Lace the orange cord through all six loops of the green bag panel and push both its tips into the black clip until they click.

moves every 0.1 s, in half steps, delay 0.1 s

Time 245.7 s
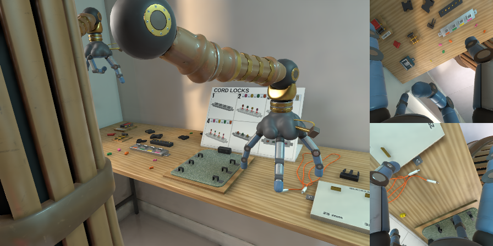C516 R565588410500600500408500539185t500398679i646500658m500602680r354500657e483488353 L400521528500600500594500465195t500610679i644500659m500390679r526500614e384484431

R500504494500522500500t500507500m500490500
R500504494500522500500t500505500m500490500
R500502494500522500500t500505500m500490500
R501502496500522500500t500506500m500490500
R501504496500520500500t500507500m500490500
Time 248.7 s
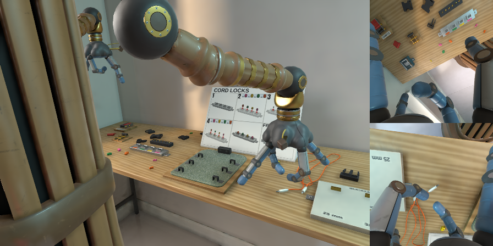C516 R568593406500600500472500596020t500479663i646500658m500519663r354500657e484488355 L400521528500600500594500465195t500610679i644500659m500390679r526500614e384484431

Rt500503497i504500495m500493496r505500504
Ri492500506m500495497
Ri486500511
Ri484500512
Ri483500511
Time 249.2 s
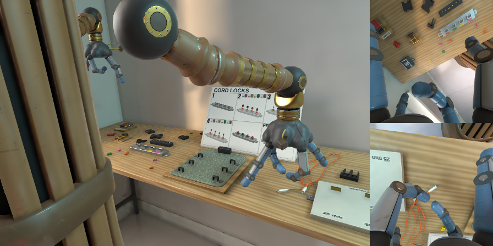C516 R568593405500600500472500596011t500482660i632500669m500512659r358500661e484488355 L400521528500600500594500465195t500610679i644500659m500390679r526500614e384484431

Ri483500510
Ri482500509
Ri481500508
Ri481500507
Ri481500506
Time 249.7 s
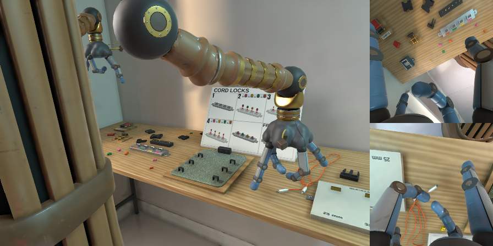C516 R568593405500600500472500596011t500482660i605500683m500512659r358500661e484488355 L400521528500600500594500465195t500610679i644500659m500390679r526500614e384484431

Ri480500505
Ri480500504
Ri480500503
Ri480500502
Ri480500501
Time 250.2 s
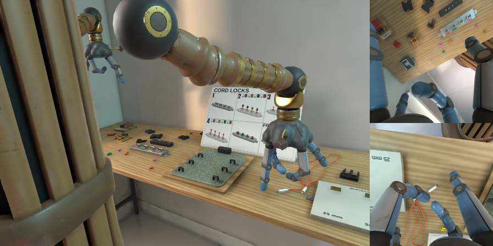C516 R568593405500600500472500596011t500482660i574500692m500512659r358500661e484488355 L400521528500600500594500465195t500610679i644500659m500390679r526500614e384484431

Ri480500500
Ri480500499
Ri480500498
Ri480500497
Ri480500496
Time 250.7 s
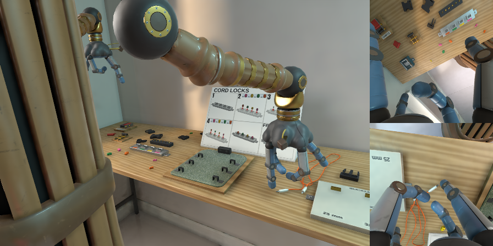C516 R568593405500600500472500596011t500482660i541500691m500512659r358500661e484488355 L400521528500600500594500465195t500610679i644500659m500390679r526500614e384484431

Ri480500495
Ri481500494
Ri481500493
Ri481500492
Ri483500492
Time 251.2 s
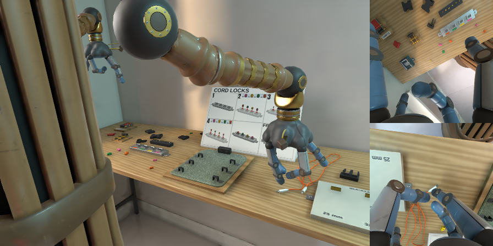C516 R568593406500600500472500596010t500483660i514500684m500512659r358500661e484488355 L400521528500600500594500465195t500610679i644500659m500390679r526500614e384484431

Ri488500493
hold
Ri493501495
Ri493502495
Ri493502495
Ri493502495
Ri493502495
Ri493502495
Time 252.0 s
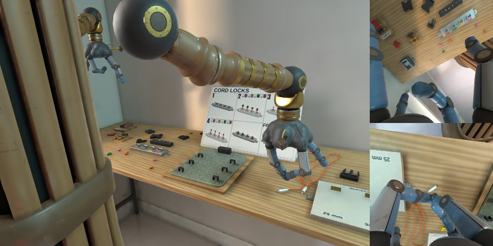C516 R568593405500600500472500596012t500483660i494498673m499514660r358500661e484488355 L400521528500600500594500465195t500610679i644500659m500390679r526500614e384484431

Ri494502494
Ri494502495
Ri493502494
Ri492502493
hold
Ri492502493
Ri492502493
Ri492502493
Ri492501493
Ri493501493
Ri494501493
Ri494501493
Ri495501493
Ri495501493
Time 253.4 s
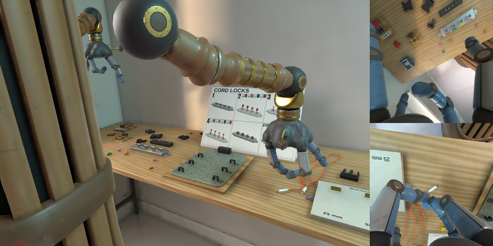C516 R568593405500600500472500596013t500482660i484499662m500515660r358500661e484488355 L400521528500600500594500465195t500610679i644500659m500390679r526500614e384484431

Ri496501494
Ri496501494
Ri497501494
Ri498501494
Ri498501495
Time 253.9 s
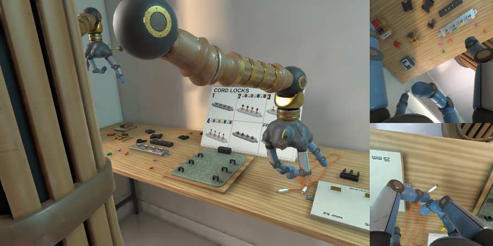C516 R568593405500600500472500596012t500482660i478499651m500513660r358500661e484488355 L400521528500600500594500465195t500610679i644500659m500390679r526500614e384484431

Ri498500494
Ri498500494
Ri498500494
Ri499500494
Ri499500494
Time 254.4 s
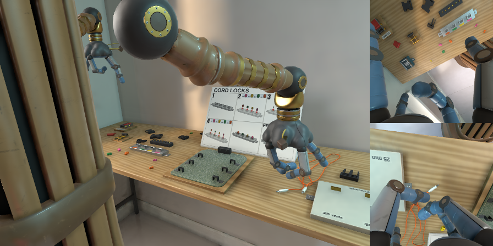C516 R568593405500600500472500596011t500482660i474500641m500512659r358500661e484488355 L400521528500600500594500465195t500610679i644500659m500390679r526500614e384484431

Ri499500494
Ri499500494
Ri499500494
Ri499500494
Ri500500494
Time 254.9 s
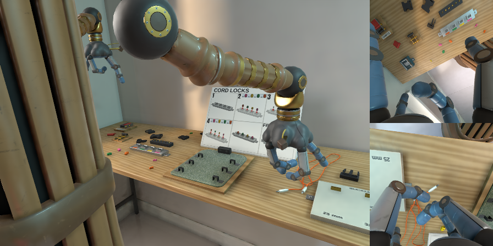C516 R568593405500600500472500596011t500483660i473500632m500512659r358500661e484488355 L400521528500600500594500465195t500610679i644500659m500390679r526500614e384484431

Ri500500494
Ri500500494
Ri500500494
Ri501500494
Ri501500494
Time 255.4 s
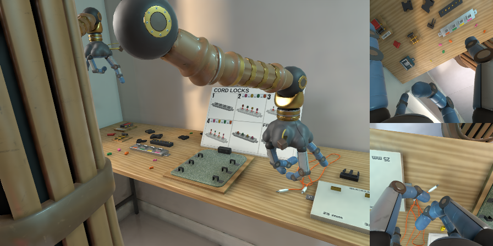C516 R568593405500600500472500596011t500482660i473500623m500512659r358500661e484488355 L400521528500600500594500465195t500610679i644500659m500390679r526500614e384484431

Ri501500494
Ri501500494
hold
Ri500500498
R498500499t500494503i529500547m500504504r496500496
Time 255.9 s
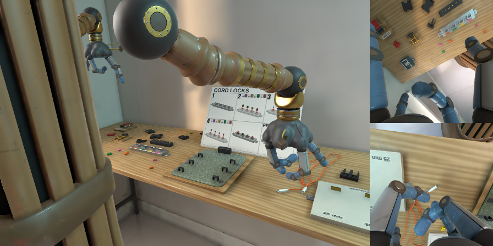C516 R568593405500600500472500596010t500483660i474500613m500512659r358500661e484488355 L400521528500600500594500465195t500610679i644500659m500390679r526500614e384484431

R498502499i602500573
R498504499t500495502i669500534m500504503r496500497
hold
Rt500502500
Rt500499500
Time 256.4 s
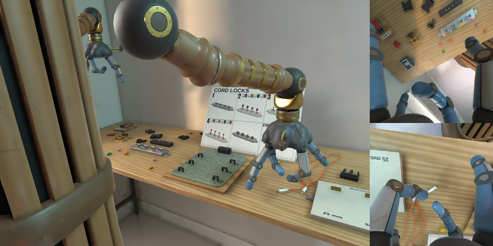C516 R568594406500600500472500596020t500477663i633500668m500517663r353500657e484488355 L400521528500600500594500465195t500610679i644500659m500390679r526500614e384484431

Rt500497499
Rt500499499
Ri495500504
Rt500501500i484500512
Ri484500512
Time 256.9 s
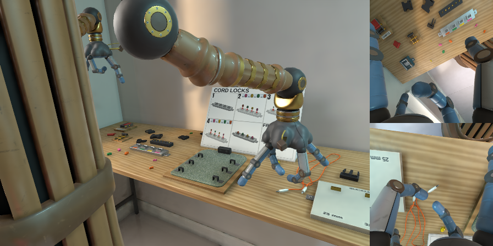C516 R568594406500600500472500596021t500476662i644500659m500517663r354500657e484488355 L400521528500600500594500465195t500610679i644500659m500390679r526500614e384484431

Ri483500511
Ri482500510
Ri482500509
Ri482500508
Ri481500507
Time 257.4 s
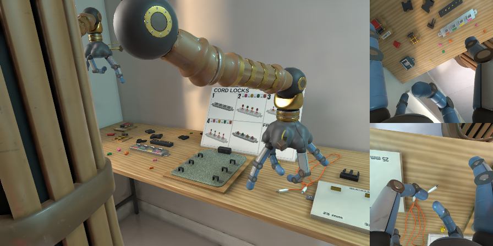C516 R568594406500600500472500596021t500476663i615500677m500517663r354500657e484488355 L400521528500600500594500465195t500610679i644500659m500390679r526500614e384484431

Ri481500506
Ri481500505
Ri481500504
Ri480500503
Ri480500502
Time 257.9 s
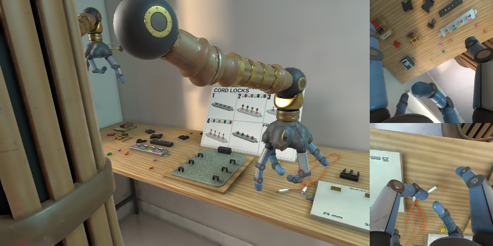C516 R568594406500600500472500596021t500476663i586500686m500517663r354500657e484488355 L400521528500600500594500465195t500610679i644500659m500390679r526500614e384484431

Ri480500501
Ri480500500
Ri481500499
Ri481500498
Ri481500497
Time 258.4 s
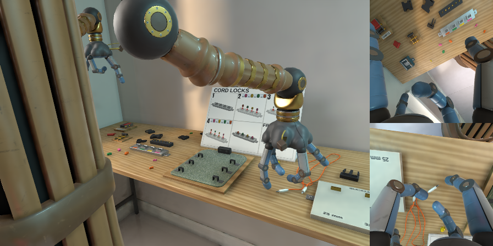C516 R568594406500600500472500596021t500477663i556500687m500517663r354500657e484488355 L400521528500600500594500465195t500610679i644500659m500390679r526500614e384484431

Ri481500496
Ri482500495
Ri482500494
Ri482500493
Ri483500492
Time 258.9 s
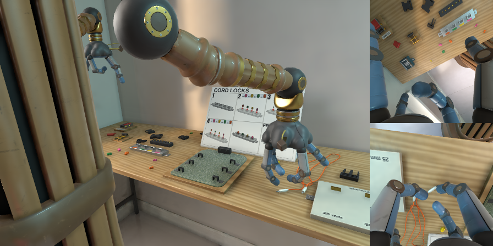C516 R568594406500600500472500596021t500477663i528500680m500517663r354500657e484488355 L400521528500600500594500465195t500610679i644500659m500390679r526500614e384484431

Ri483500491
Ri484500490
Ri485500490
Ri485500489
Ri486500488
